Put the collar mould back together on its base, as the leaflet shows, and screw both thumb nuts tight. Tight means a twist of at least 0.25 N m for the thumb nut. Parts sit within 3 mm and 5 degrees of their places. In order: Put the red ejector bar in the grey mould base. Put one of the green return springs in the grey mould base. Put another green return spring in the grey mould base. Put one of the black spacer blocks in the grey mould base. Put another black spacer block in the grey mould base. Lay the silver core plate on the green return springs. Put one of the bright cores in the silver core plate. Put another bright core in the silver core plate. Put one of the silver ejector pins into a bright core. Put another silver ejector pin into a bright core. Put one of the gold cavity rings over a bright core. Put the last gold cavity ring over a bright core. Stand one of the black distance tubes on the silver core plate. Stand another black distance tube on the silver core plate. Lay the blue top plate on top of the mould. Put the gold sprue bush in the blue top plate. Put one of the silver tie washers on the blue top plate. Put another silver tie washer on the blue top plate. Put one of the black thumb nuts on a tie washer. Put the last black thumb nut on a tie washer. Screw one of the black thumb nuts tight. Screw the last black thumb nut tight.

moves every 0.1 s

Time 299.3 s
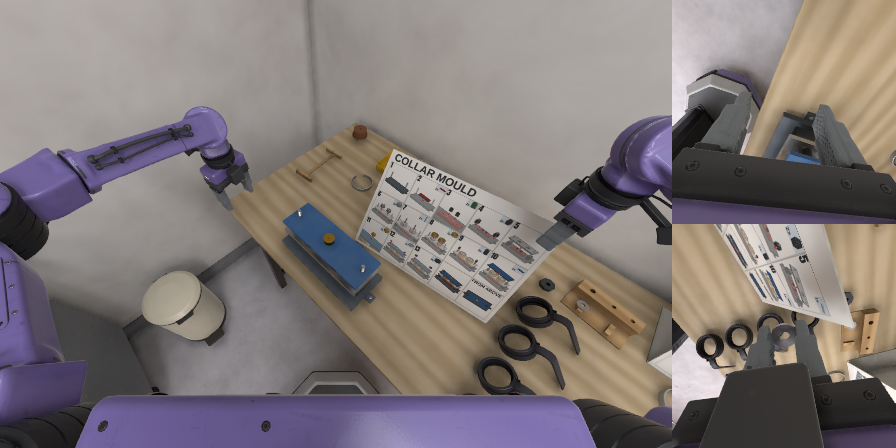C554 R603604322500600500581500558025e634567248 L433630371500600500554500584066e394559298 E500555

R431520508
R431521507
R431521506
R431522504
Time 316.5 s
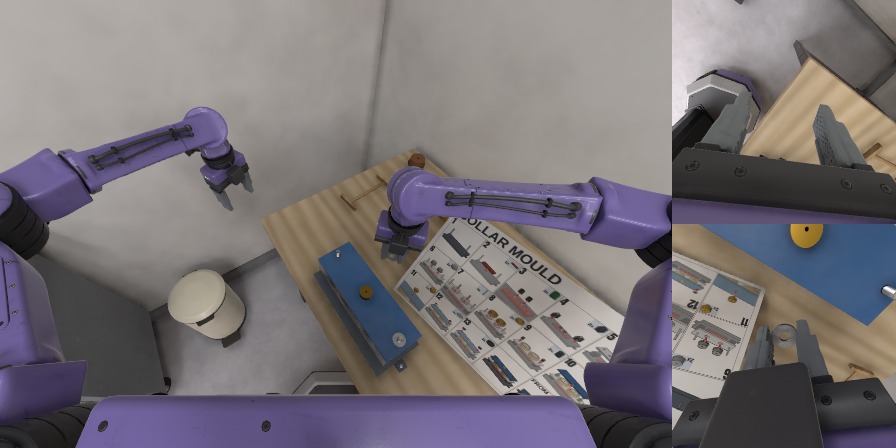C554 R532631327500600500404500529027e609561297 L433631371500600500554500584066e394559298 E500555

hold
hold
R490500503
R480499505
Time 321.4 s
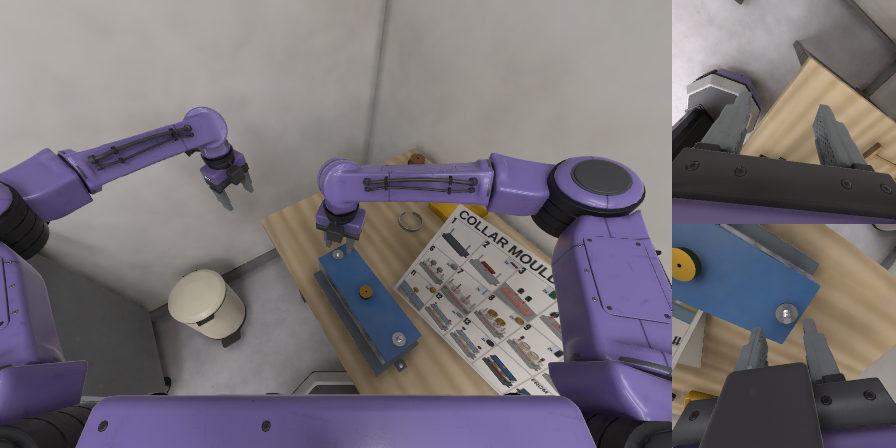C554 R502633335500600500405500531040e582560312 L433631371500600500554500584066e394559298 E500555

R537446509500508500500e531471484
R546451511500508500510e536476480
R554456512499508500500e539481477
R559464514499508499500e541486474
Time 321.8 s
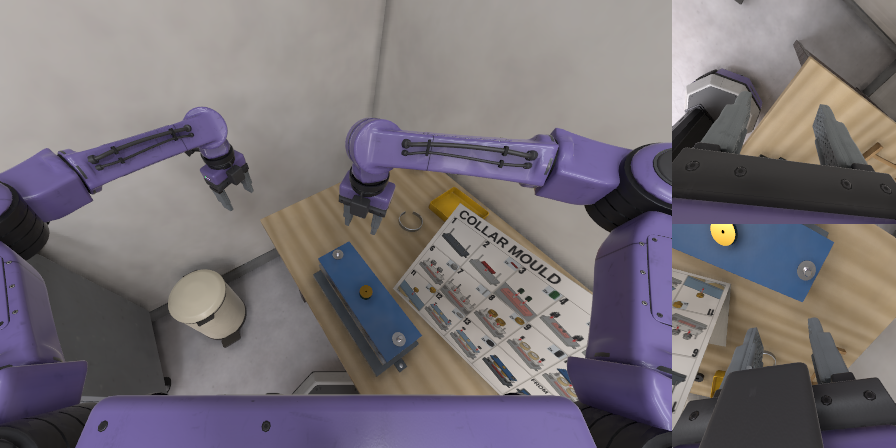C554 R514615339499600501408499539050e594552306 L433631371500600500554500584066e394559298 E500555

R562469515499508499500e540491473
R564475516499507499500e537495473
R566479516499507499500e536500472
R566483516500507499500
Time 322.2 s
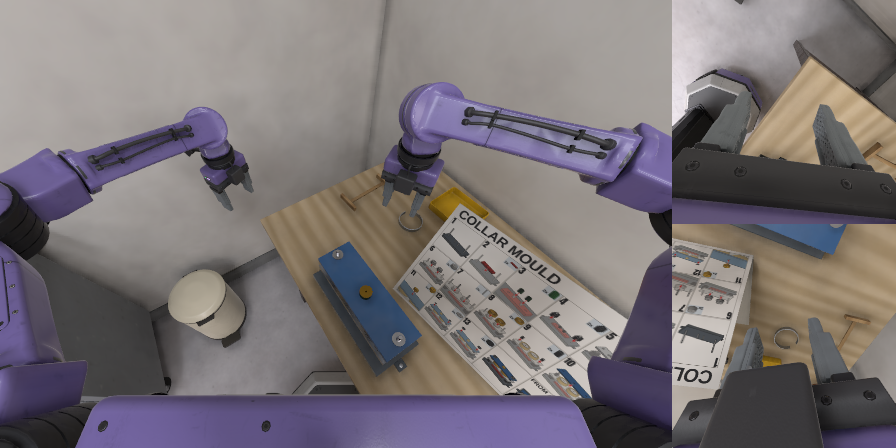C554 R537604344500600500412499548050e606550297 L433631371500600500554500584066e394559298 E500555

R564486515500508499500
R558489514500507499500
R549492512499506500500
R544494511499505500500
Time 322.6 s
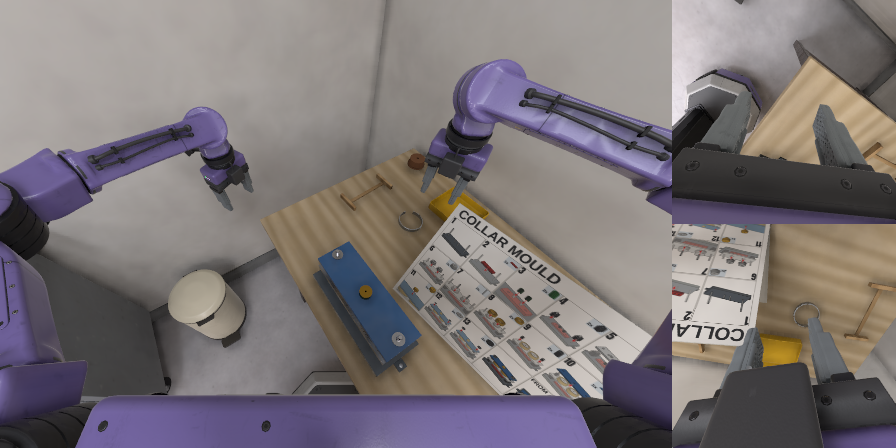C554 R556600349500600500416500555050e615550289 L433631371500600500554500584066e394559298 E500555

R545495511500505499500
R551495513500506499500e513507486
R559497514500507499500e514510485
R565500516500507500500
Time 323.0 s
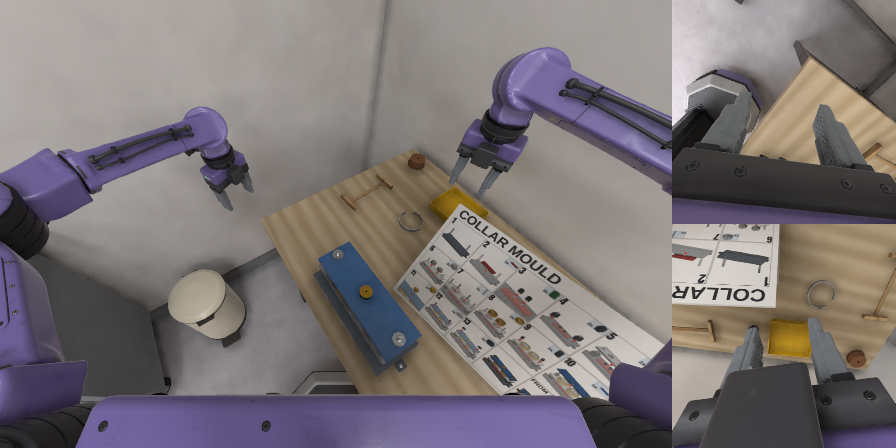C554 R570598353500600500420500559050e619552284 L433631371500600500554500584066e394559298 E500555

R568504516500507500500
R568510516500508500500
R566516516500508499500
R563525515500508499500
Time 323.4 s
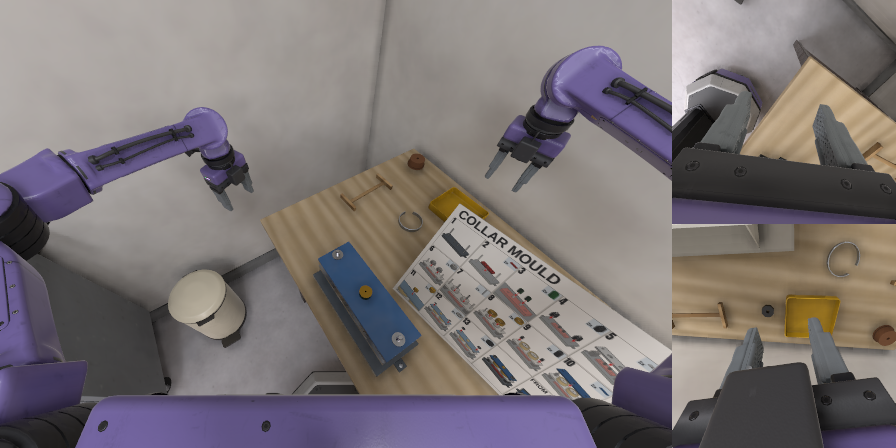C554 R592600358499600500425500566050e622555281 L433631371500600500554500584066e394559298 E500555

R559534515501508499500
R551544513501508499500e503520499
R542553511501508499500
R531560507500507499500
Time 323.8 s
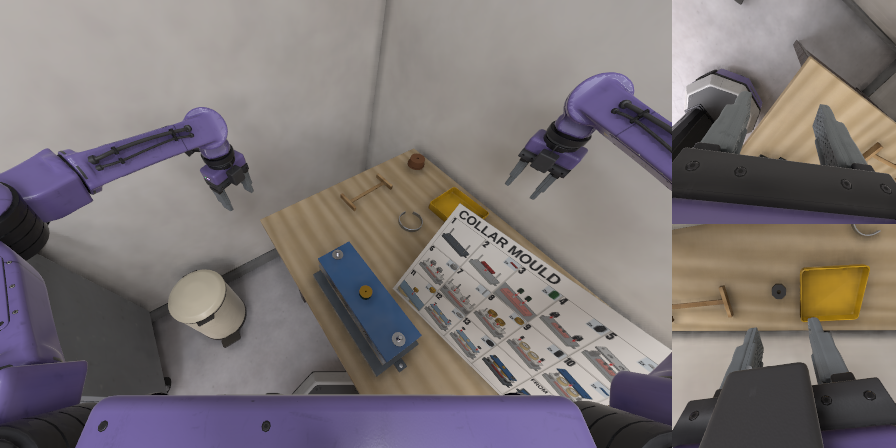C554 R611611363500600500431500573050e623561281 L433631371500600500554500584066e394559298 E500555

R521566505500507500500
R512569503501508500500
R505571502501508500500
R501568501501508499500
